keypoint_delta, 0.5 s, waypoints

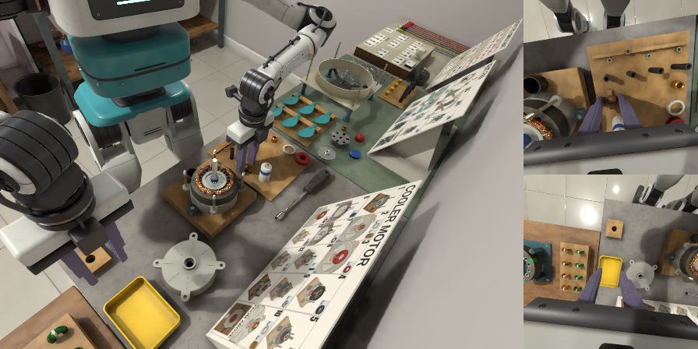R -187 483 189, 0 100 0, 64 0 77, 40. L 39 634 561, 0 100 1, 64 0 77, 36. Base. Camera 654, 10 76 64, 99 -13 0

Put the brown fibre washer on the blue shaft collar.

R500500500 L500502500487500484514499516 B500500500
